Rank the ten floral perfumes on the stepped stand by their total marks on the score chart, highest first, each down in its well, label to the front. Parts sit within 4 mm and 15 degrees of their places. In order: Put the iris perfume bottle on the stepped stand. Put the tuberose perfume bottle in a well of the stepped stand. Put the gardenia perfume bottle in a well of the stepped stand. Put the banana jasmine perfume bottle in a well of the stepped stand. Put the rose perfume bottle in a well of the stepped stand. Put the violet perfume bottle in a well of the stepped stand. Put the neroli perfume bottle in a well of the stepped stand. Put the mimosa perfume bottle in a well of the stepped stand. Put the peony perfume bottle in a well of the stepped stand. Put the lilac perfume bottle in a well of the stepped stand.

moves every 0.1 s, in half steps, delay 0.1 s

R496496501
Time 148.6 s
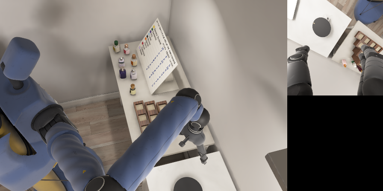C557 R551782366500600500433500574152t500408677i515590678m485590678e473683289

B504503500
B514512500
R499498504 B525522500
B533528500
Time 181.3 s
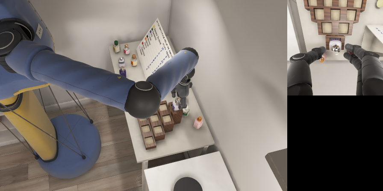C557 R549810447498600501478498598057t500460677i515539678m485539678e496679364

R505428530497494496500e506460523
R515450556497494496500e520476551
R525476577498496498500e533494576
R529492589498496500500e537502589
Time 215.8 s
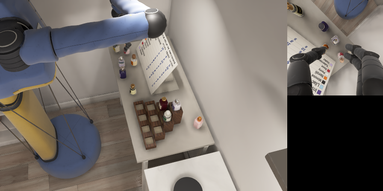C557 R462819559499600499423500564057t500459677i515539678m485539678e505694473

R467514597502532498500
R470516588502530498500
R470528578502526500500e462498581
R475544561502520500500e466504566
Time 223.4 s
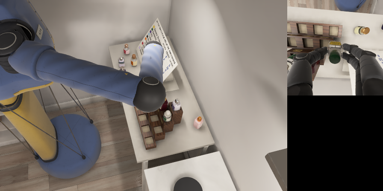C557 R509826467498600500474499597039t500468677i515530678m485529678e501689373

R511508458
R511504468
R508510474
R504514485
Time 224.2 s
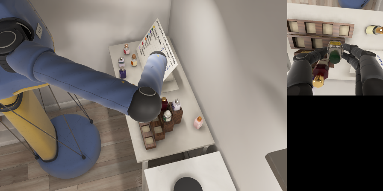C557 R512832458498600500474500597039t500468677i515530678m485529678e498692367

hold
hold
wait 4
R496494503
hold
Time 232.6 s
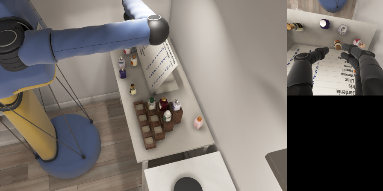C557 R479821555499600500466500594036t500470677i515529678m485529678e508693463

R470502592502498500500
R473506585
R478516575502498498500
R480530564
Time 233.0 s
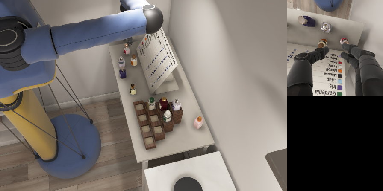C557 R473823575499600500465499593036t500470677i515529678m485529678e502697480

R485542545500498498500e477528548
R488550526
R492548511
R492546503
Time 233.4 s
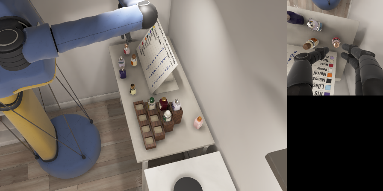C557 R471832582499600499464500593036t500470677i515529678m485529678e498703488

R496538501
R496532501502500500500
R496528501
R498522500
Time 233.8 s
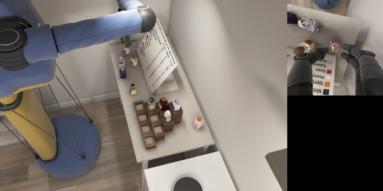C557 R470841583499600500464500593036t500470677i515529678m485529678e498709489

R498514500
R498508500
hold
hold
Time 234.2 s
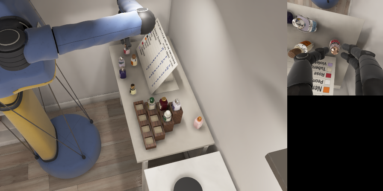C557 R471844583500600500464500593036t500470677i515529678m485529678e497711489

hold
hold
hold
R498498498
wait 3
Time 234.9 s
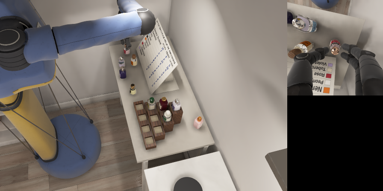C557 R471844582500600500464499593036t500470677i515529678m485529678e497711489

R498500498t500508500i500491500m500491500
R499502494t500501500i500499500m500499500
Rt500505499i500496499m500496499
Rt500505500i500494500m500494500
Rt500505500i500495500m500495500
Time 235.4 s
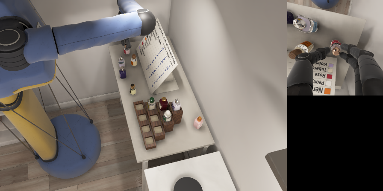C557 R471844582500600500464499593026t500475676i515524678m485524678e498711488

Rt500504500i500496500m500496500
Rt500504500i500496500m500495500
Rt500502499i500498499m500497499
Rt500504499i500497499m500496499
Rt500504498m500496498
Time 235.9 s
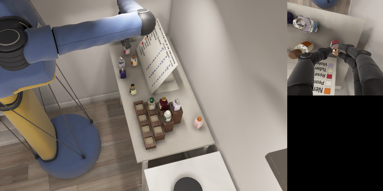C557 R471844582500600500464499593018t500479676i515518678m485520678e498711488

Rt500505498i500497499
Rt500506498i500496499m500495498
hold
Rt500506498i500495499m500494498
hold
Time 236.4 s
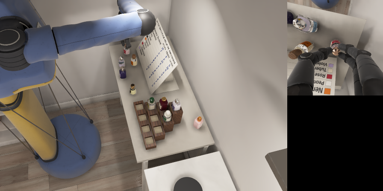C557 R471844582500600500464499593016t500480676i515518678m485520678e498711488

Rt500506498
hold
R498490500
R498482500e502486500
R498470500e504480497
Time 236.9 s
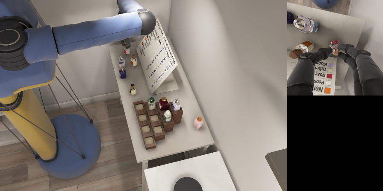C557 R471843582500600501464499593016t500480676i515518678m485519678e498710488

R498458500e505474495
R498440500t500507498i500495498m500494498e507464493
R498428500t500508497m500493498e507458493
R498418500t500509497i500494498m500492498e506448489
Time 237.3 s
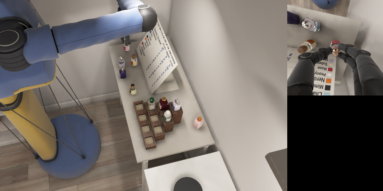C557 R471832582500600501464499593016t500480676i515518678m485519678e499702487

R497412496i500493498
R500410486t500510497
R503420467m500492497e515442465
R511446442e515426455
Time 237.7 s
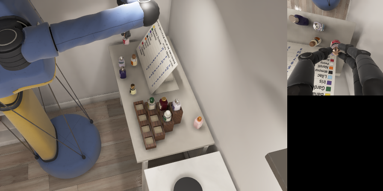C557 R471814578500600501464499593015t500481676i515518678m485519678e502689482

R517476418e522442434
R519492406e527472417
R520496401e526490413
R519498404e526496409
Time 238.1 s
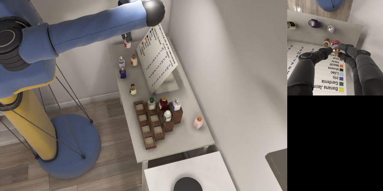C557 R475811559500600501464499593015t500481676i515517678m485519678e506681465

R516500408e520496414
R516500408498502500500e518496412
R516500408e514498413
R516500408e512496409
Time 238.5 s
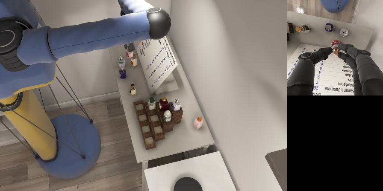C557 R479811539500600501465499593015t500481676i515517678m485519678e510679446

R518500410e509498407
R519498408e506496402
R519498408e503512396
R518500408498502500500
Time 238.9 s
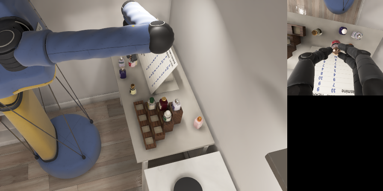C557 R484812519500600501465499593015t500481676i515517678m485519678e511680425

R518498408
R518500408
R518500408
R516500408e483496395
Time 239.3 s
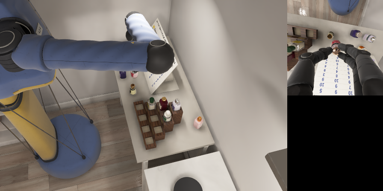C557 R488812496500600501465499594015t500481676i515517678m485519678e509681404

R516500408500502500500e477494398
R516500408e473496397
R518502408e469502398
R519500408e465500396
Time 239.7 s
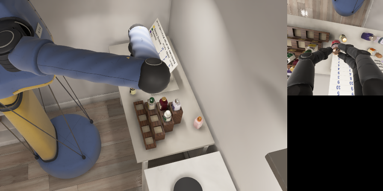C557 R492813478500600501466499594015t500481676i515517678m485519678e504680382

R521498407e460504403
R525500407498502500500e456506402
R528504408e454506406
R531506414e456504416
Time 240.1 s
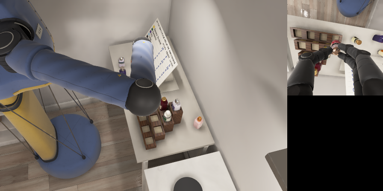C557 R498814456499600501467499594015t500481676i515517678m485519678e494680361

R530508422e460504429
R534512432
R537512439
R539514451
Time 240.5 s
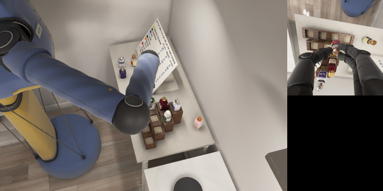C557 R505817442499600501467499594015t500481676i515517678m485519678e487682348

R543512467
R544510487
R543508503e508504511
R534510509e510506515
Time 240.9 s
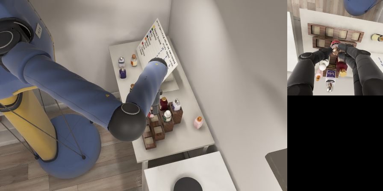C557 R515820438499600501467499594015t500481676i515517678m485519678e486683347

R523516506e510506515
R511518504e508512511
R502518502500500498500e502516502
R496512501e500516498
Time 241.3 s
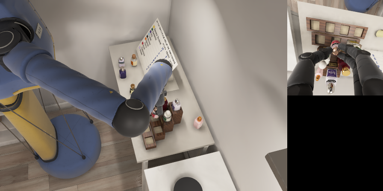C557 R518825439499600500467499594015t500481676i515517678m485519678e488685350

R496504501e500506498
hold
R496498503
hold
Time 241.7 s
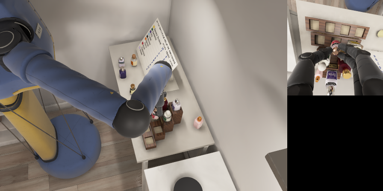C557 R518826439499600500467499594015t500481676i515517678m485519678e488686350

hold
hold
R496496501498504500500
R496498503496510501500
R497500505496512501500
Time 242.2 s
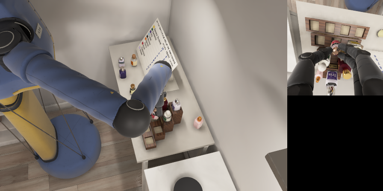C557 R518826439499600499470500595015t500481676i515517678m485519678e489686351

R497502505496510501500
R496502503
R496502501498502500500
R496504499
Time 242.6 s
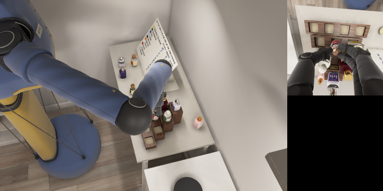C557 R518827439498600497474502597015t500481676i515517678m485519678e490686353

R496504501
R496504503
R498504502
R498504502
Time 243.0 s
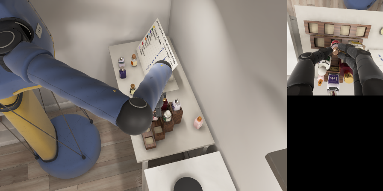C557 R517829439498600497474502597015t500481676i515517678m485519678e491688353

R498504502
R498502502
R498500502
R496500503
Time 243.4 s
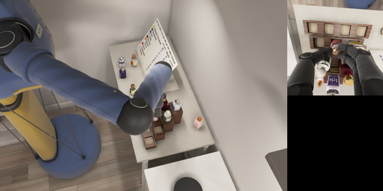C557 R518830439498600497474502597015t500481676i515517678m485519678e491688354

R496500501
R498496500
hold
hold
hold
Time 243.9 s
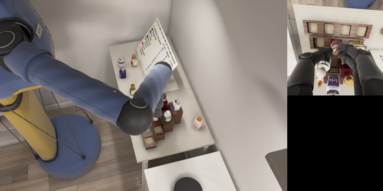C557 R518831439498600497474502597015t500481676i515517678m485519678e491689354

R496496503
hold
Rt500509496m500494498
Rt500504498i500497499m500497499
Rt500499500i500501500m500501500
Rt500498500i500502500m500502500
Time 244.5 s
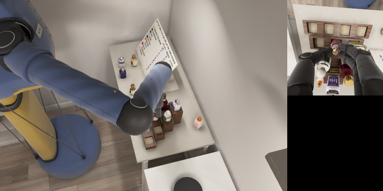C557 R518831439498600497474502597016t500480676i515517678m485519678e491689354

Rt500497500i500503500m500503500
Rt500496500i500504500m500504500
Rt500495500i500507500m500506500
Ri500505500m500504500
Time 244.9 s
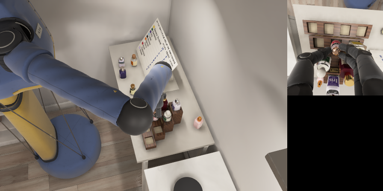C557 R518831439498600497474502597023t500476676i515521678m485523678e491688354

R498498500m500502500
hold
hold
R496492503
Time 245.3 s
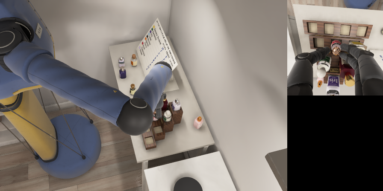C557 R518831439498600497474502597030t500473676i515525678m485526678e491689354

R496486503
R498474502
R498464500
R498456500
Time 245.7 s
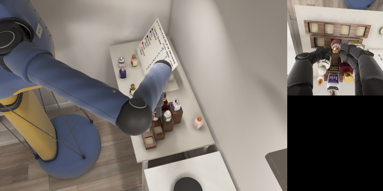C557 R518825439499600497474502597030t500473676i515525678m485526678e490686352

R498456500
R496464503
R496474503
R498486502
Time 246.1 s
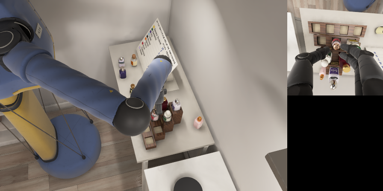C557 R517819439499600497474502597030t500473676i515525678m485526678e489683351

hold
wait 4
R496496503
hold
R496496503
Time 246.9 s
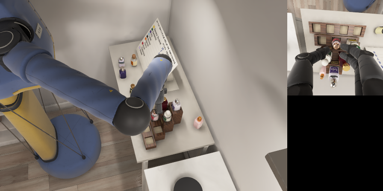C557 R517818439498600497474502597030t500473676i515525678m485526678e489683351

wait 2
R493496505t500498500i500502500m500502500
R488496512t500496500i500504500m500503500e503500504
R481496521m500503500e508496513
R474494528t500498500
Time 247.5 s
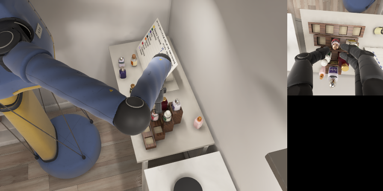C557 R516818440498600497475502597034t500471676i515528678m485528678e490682352

R466494540
R461494549
R455494560
R449496571e528504550
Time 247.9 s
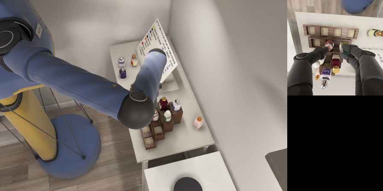C557 R509817449499600497474502597037t500470676i515529678m485529678e494683359

R444502582e535504563
R445504588502498500500e534512573
R448506592e534512573
R448506592e533512580
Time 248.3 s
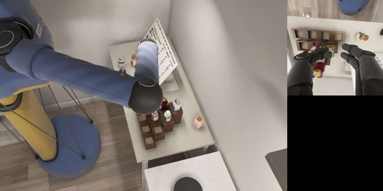C557 R498819467499600498474502596037t500470676i515529678m485529678e502684376

R450504589
R448506590
R452504589502498500500
R453506587e520516584
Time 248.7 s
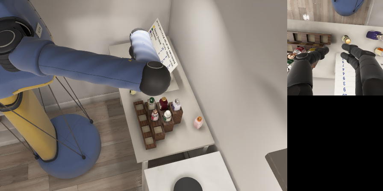C557 R487820488499600498473502596037t500470676i515529678m485529678e508687396

R455506586502498500500e516514589
R456504588e514514587
R456504588e510514589
R453504585502500500500
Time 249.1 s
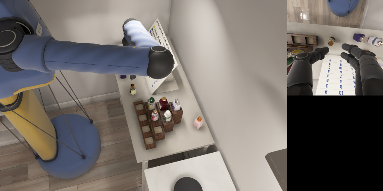C557 R478822507499600499472501596037t500470676i515529678m485529678e512690418

R454504580502498498500
R458506576
R462516567
R466528554502500500500e497530555
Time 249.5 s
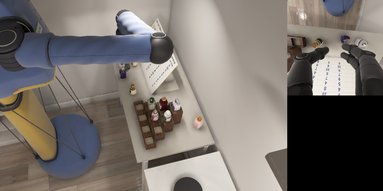C557 R471823522500600499472501596037t500470676i515529678m485529678e512694436

R474538539e497530541
R482544525
R488546516
R495546507
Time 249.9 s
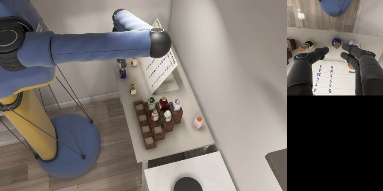C557 R466832529500600499472501596037t500470676i515529678m485529678e511701444

R498538502
R498532500
R498524500
R498518502
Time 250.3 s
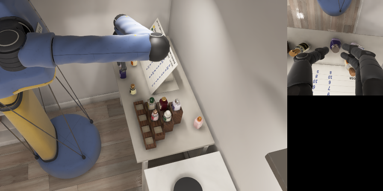C557 R466841529500600500472500596037t500470676i515529678m485529678e511708445

R498512502
R498506502
R498502500
hold
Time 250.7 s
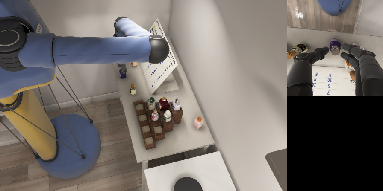C557 R466843529500600500472500596037t500470676i515529678m485529678e510709445

hold
hold
Rt500508500i500491500m500492500
Rt500512500i500488500m500488500
Rt500508500i500492500m500493500
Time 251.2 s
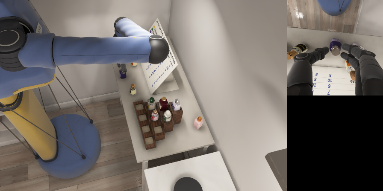C557 R466844529500600500472500596030t500473677i515526678m485526678e510709445

Rt500504499i500497499m500497499
Rt500505497i500496498m500496498
Rt500510496i500493497m500493497
hold
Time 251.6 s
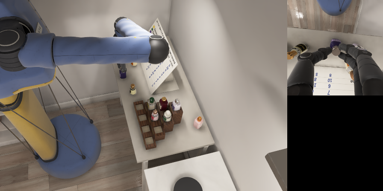C557 R466844529500600500472500596018t500480676i515520678m485520677e510709445

Rt500509497i500492498m500493498
Rm500493498
hold
Rt500509497m500493498
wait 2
R498490502
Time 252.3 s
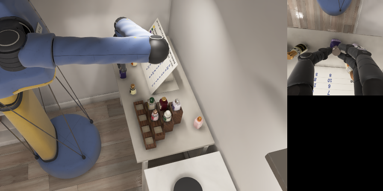C557 R466844529500600500472500596016t500480676i515519678m485518677e510709445

R498482502
R498472502e503478495
R498460502e503470495
R498444502e503464493
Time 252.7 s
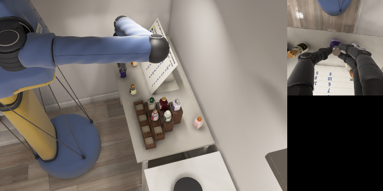C557 R467840529500600500472500596015t500481676i515519678m485518677e511705444

R498434500e504452489
R501424496
R506416487
R513418466
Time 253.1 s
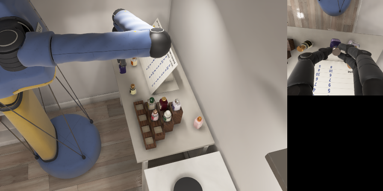C557 R467825529500600500472500596015t500481676i515519678m485518677e512694441

R519430444498498500500i500491497
R525456427e502464413
R528480421e500476403
R529492416500498500500e496484399
